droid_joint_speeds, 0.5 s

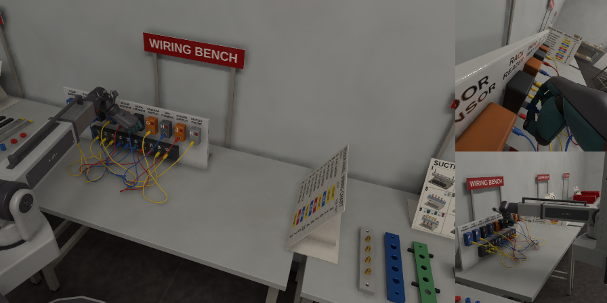R joints -25 92 134 -39 -83 107, 704 176 165, 29 8 -95, 28 -96 0, 0, tips 16 37 104, 19 58 103, 7 32 70, -8 28 64, -17 31 57. Torso joints 680. Base. Camera -184 -915 1047, 68 44 -58, 57 -82 6

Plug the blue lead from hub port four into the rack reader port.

[0.00, 0.00, -0.011, 0.00, 0.00, 0.00, 1.00, -0.006, -0.029, 0.020, -0.007, 0.029, 0.019, 0.000, 0.000, 0.000, 0.000, 0.000, 0.000, 0.000, 0.000, 0.000, 0.000, 0.000, 0.000, 0.000]
